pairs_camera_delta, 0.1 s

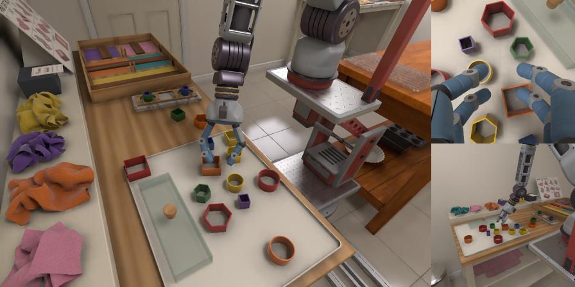R 13 35 605, -9 97 21, -99 -10 5, 35, tips 18 -26 147, 18 25 147, -18 25 147, -18 -25 146. Base. Camera 1359, 4 -74 -67

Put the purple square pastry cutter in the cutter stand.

position x=+37 y=+37 z=-39 rotation rx=+0.3 ry=-6.7 rz=-6.0 grip=-1 thumb thumb_x=+0 thumb_y=+0 thumb_z=+0 index index_x=+0 index_y=+0 index_z=+0 middle middle_x=+0 middle_y=+1 middle_z=+0 ring ring_x=+0 ring_y=-1 ring_z=+0 | base forward=+0 left=+0 turn_left=+0.0
